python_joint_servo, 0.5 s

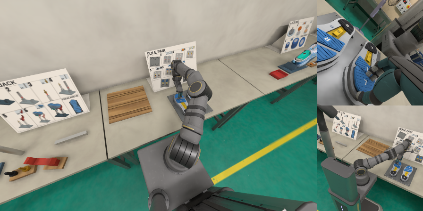R joints 50 67 54 58 -44 113 -170, 432 -209 42, -3 1 -100, -97 24 3, 35, tips 13 14 104, 18 61 105, 3 61 105. Torso joints 483. Base. Head -23 54. Camera 7 130 645, 54 -23 -81, -39 -92 0
arm.servo_j([0.875, 1.177, 0.941, 1.014, -0.769, 1.974, -2.975])
arm.gripper.move(0.035)
arm.move_thumb(0.013, 0.014, 0.104)
arm.move_index(0.018, 0.061, 0.105)
arm.move_middle(0.003, 0.061, 0.105)
torso.move(0.483)
base.move(0.000, 0.000, 0.000)
head.move(-0.398, 0.951)

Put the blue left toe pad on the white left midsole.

arm.gripper.move(0.041)
arm.move_thumb(0.013, 0.011, 0.105)
arm.move_index(0.018, 0.065, 0.105)
arm.move_middle(0.003, 0.064, 0.105)
